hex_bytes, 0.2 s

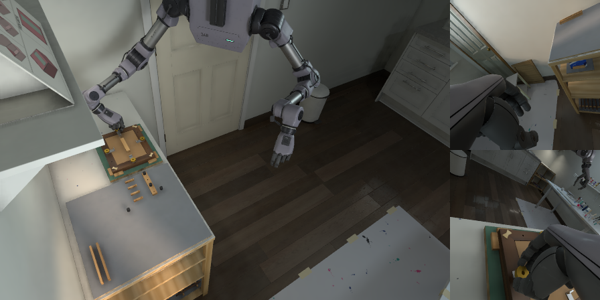R -496 1074 1105, 1 100 2, 99 -1 -14, 17, tips 15 28 124, 21 59 125, 5 60 125, -12 43 56, -28 40 51. L 301 940 822, -1 100 0, 31 1 95, 34, tips 15 -23 124, 23 -71 125, 5 -71 125, -11 -40 66, -27 -38 60. Base. Camera 1142, 6 73 68, 100 -8 0

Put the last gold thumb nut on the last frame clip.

80480B817800800800FB8800800800800800800800800800800800800800800800800800800800800800A54800800800800800800800800800800800800800800800800800800
